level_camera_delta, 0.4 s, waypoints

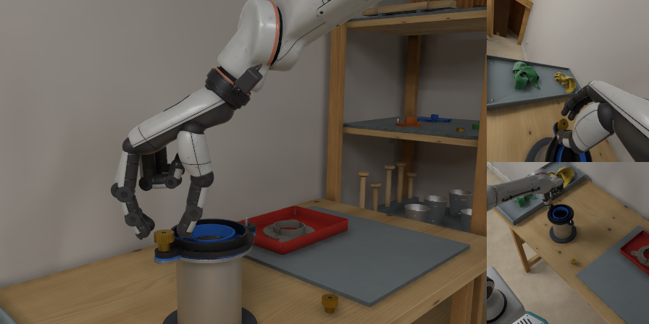R -109 207 652, -3 100 1, -100 -3 9, 34, tips 21 39 177, 34 94 178, 9 95 178, -14 57 94, -30 55 85. Base. Camera 404, 0 18 98, 100 0 0

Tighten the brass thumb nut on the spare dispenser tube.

R499501500499439501501t500500499i500501500m500500500r500500500l500500500 B500500500
